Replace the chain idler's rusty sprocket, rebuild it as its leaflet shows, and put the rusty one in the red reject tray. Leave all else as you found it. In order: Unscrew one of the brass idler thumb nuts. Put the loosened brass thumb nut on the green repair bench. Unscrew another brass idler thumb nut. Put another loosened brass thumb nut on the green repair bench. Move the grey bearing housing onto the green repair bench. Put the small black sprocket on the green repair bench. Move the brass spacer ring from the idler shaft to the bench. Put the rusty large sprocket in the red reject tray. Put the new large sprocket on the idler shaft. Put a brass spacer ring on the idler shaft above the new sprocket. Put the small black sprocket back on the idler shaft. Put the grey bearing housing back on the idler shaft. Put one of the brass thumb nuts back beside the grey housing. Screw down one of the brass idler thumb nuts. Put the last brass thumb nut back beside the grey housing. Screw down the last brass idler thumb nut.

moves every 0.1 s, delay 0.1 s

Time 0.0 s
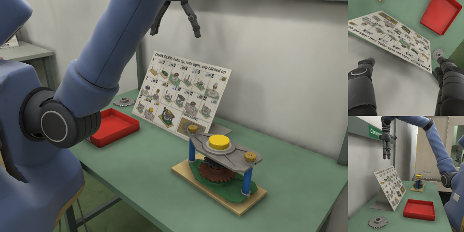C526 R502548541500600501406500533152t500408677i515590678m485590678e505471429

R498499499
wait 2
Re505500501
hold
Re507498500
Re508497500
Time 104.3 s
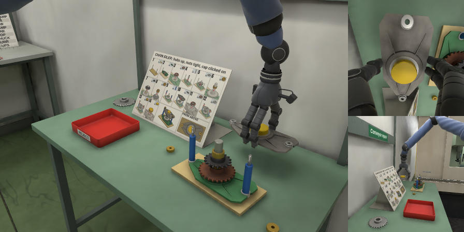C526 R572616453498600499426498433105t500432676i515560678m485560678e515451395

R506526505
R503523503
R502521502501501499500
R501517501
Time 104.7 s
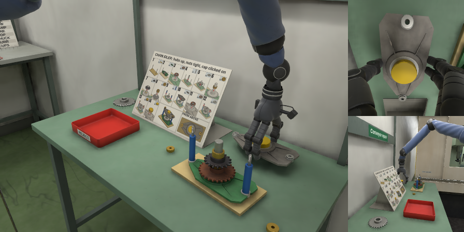C526 R576629456498600499426498432105t500432676i515560678m485560678e521463398

R500511500
R498504499
hold
hold
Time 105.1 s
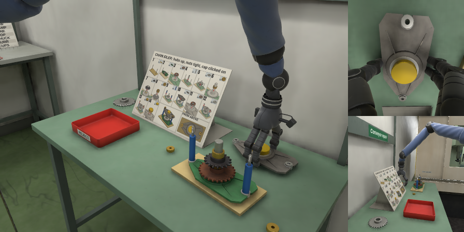C526 R576635457499600499426498433105t500432676i515560678m485560678e523469399

R499499499
R499501499t500529500i500478499m500479499
Rt500528501i500483500m500484500
Rt500504504i500499504m500499504
Rt500485503i500516504m500517504
Rt500476500i500523501m500523501
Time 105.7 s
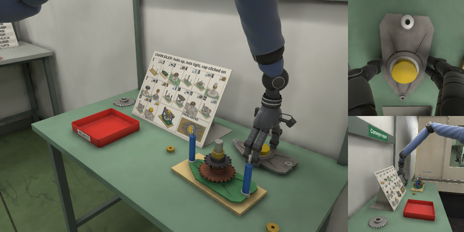C526 R576635457499600499426499433108t500431678i515562680m485562680e523469399

Rt500479497m500521498
Ri500511498
Ri500509498m500508498
Rt500498499i500509498m500508499
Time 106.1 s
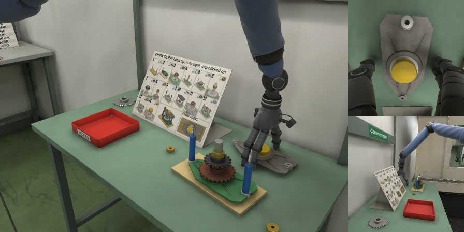C526 R576636457499600500426499433151t500409677i515583680m485583679e523469399

R498496499t500502499i500501498m500500499
R498487499t500512500i500490499m500490499
R498476499
R497463499t500511500i500489500m500490499
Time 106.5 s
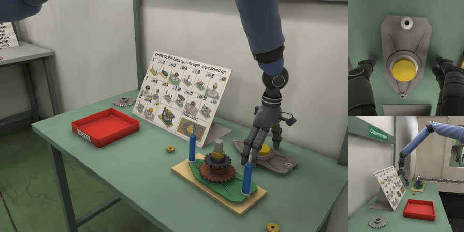C526 R576633457499600500426499433142t500416677i515581678m485581679e522468398

R496453499t500508500i500489500m500489500
R493447495t500507500i500488500m500488500
R488447490t500506500i500489500m500488500e482462494
R482449485t500506500i500488500m500488500
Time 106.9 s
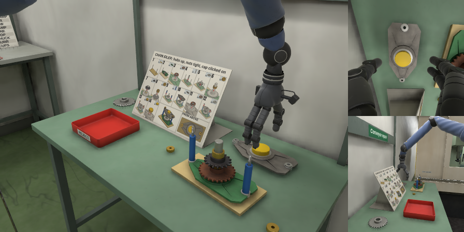C526 R574613456500600500426500433118t500427677i515568678m485567678e516453396

R476454482500500500500t500507500i500488500m500488500
R466464477t500508499i500488500m500488500
R458474471t500508500i500488500m500488500
R456484468t500509499i500488495m500488494
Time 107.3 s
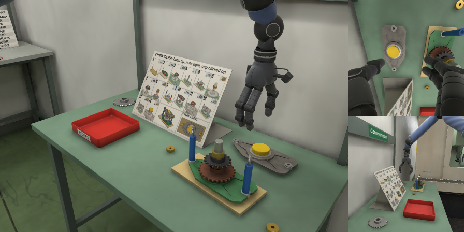C526 R562595447501600500426501433095t500436677i515554678m485553678e505434388

R455490466t500509500i500488490m500488489
R456492466500499501500t500510500i500487483m500487483
R458492467t500510500i500495492m500496493
R464495471t500512492i500496492m500496493
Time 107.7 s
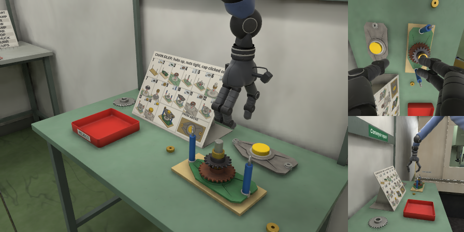C526 R543591433501600501426501433066t500447677i515536665m485536664e495423376

R471501478t500512487i500498496
R482510488t500512484
R492515495t500514493i500494497m500494497
R497511499t500499501i500499500m500500499
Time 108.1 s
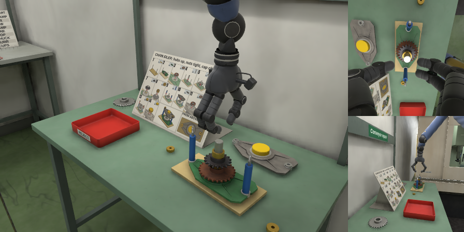C526 R533593425500600501426501433048t500463662i515534660m485533660e490419370

Rt500499498i500501500m500501500
Rt500501499i500498500m500498500
Rt500511496i500492498m500492498
Rt500500498i500501501m500501501
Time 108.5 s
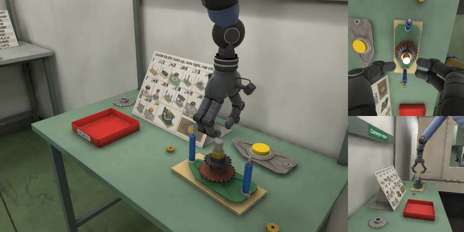C526 R533596425500600500426500433042t500466661i515531659m485531659e491421370

Ri500504501
hold
hold
R498506500
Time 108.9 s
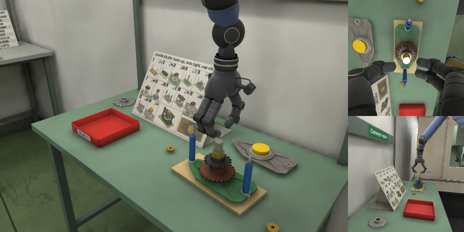C526 R533596425500600500426500433045t500465659i515533660m485533660e491421370

R498516500m500501500
R499527500
R499534500
R498536500
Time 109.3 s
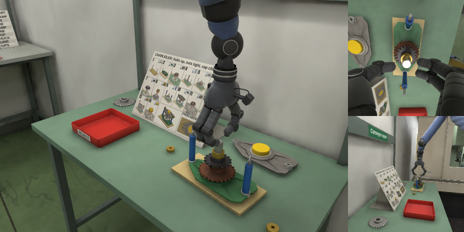C526 R533605425499600500426500433046t500465659i515533660m485534660e496426371

R497534500
R497526499
R498516498
R498507499
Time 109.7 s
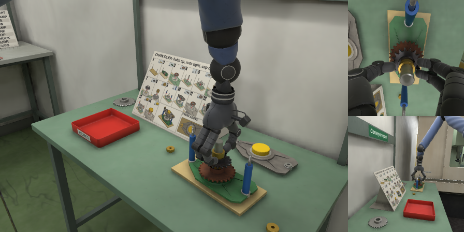C526 R532618425499600500426500433046t500465659i515533660m485534660e505437374

hold
hold
Rt500507500i500492501m500492501
R499500499t500510500i500489501m500489501
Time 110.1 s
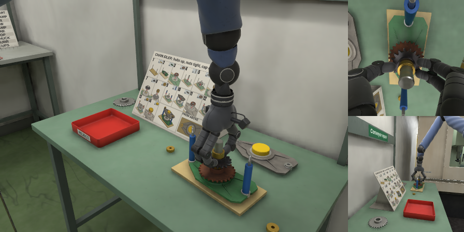C526 R532619425500600500426500433045t500465658i515533659m485533659e506438375

Rt500513500i500489500m500488500
Rt500500499i500500499m500501500
Rt500504497i500497498m500499498
Rt500507496i500494497m500496497
